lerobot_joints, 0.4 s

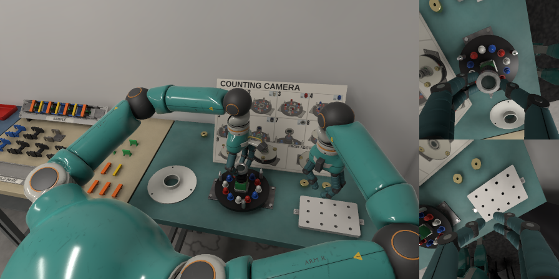R joints 120 85 -75 100 -75 97 -36, 513 -300 136, 0 0 -100, -18 -98 0, 13, tips 0 -15 146, 12 15 146, -12 15 147. L joints 127 30 -70 83 -80 98 -102, 481 -69 126, 0 0 -100, -100 7 0, 33, tips 0 26 145, 12 -25 146, -12 -24 146. Torso joints 363. Base. Camera -59 -406 789, 59 48 -65, 57 -82 -9
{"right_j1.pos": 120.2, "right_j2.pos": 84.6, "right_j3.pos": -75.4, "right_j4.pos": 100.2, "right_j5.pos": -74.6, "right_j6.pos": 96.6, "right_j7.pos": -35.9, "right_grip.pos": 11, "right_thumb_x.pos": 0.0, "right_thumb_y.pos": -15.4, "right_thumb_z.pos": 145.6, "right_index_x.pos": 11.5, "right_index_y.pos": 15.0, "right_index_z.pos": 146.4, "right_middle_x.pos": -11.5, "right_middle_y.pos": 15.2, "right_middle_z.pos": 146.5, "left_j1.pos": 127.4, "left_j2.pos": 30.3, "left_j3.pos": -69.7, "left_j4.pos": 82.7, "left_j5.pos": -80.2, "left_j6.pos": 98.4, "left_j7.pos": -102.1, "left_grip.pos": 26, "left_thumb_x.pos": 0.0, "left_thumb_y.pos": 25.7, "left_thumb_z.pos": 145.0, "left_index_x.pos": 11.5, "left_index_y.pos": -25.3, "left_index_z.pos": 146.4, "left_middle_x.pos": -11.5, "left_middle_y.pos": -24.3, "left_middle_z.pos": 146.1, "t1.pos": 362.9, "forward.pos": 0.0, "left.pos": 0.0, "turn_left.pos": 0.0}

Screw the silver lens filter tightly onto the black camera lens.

{"right_j1.pos": 120.2, "right_j2.pos": 84.6, "right_j3.pos": -75.4, "right_j4.pos": 100.2, "right_j5.pos": -74.6, "right_j6.pos": 96.5, "right_j7.pos": -35.9, "right_grip.pos": 11, "right_thumb_x.pos": 0.0, "right_thumb_y.pos": -15.9, "right_thumb_z.pos": 145.8, "right_index_x.pos": 11.5, "right_index_y.pos": 14.8, "right_index_z.pos": 146.4, "right_middle_x.pos": -11.5, "right_middle_y.pos": 15.1, "right_middle_z.pos": 146.9, "left_j1.pos": 126.2, "left_j2.pos": 29.7, "left_j3.pos": -67.9, "left_j4.pos": 82.5, "left_j5.pos": -81.8, "left_j6.pos": 99.9, "left_j7.pos": -153.9, "left_grip.pos": 15, "left_thumb_x.pos": 0.0, "left_thumb_y.pos": 16.1, "left_thumb_z.pos": 142.3, "left_index_x.pos": 11.5, "left_index_y.pos": -16.5, "left_index_z.pos": 144.4, "left_middle_x.pos": -11.5, "left_middle_y.pos": -18.0, "left_middle_z.pos": 145.0, "t1.pos": 363.3, "forward.pos": 0.0, "left.pos": 0.0, "turn_left.pos": 0.0}
